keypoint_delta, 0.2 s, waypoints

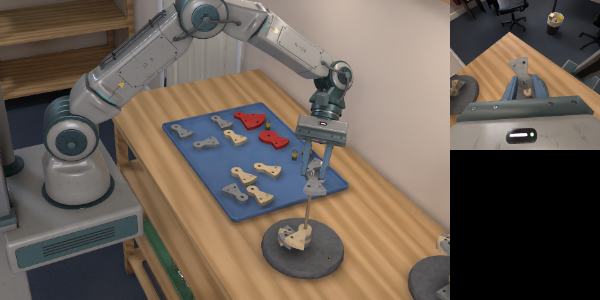R 222 793 1101, -21 70 -68, -96 0 29, 30. Base. Camera 1024, 2 56 83, 100 -3 0

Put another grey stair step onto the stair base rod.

R500524499492502505508502499
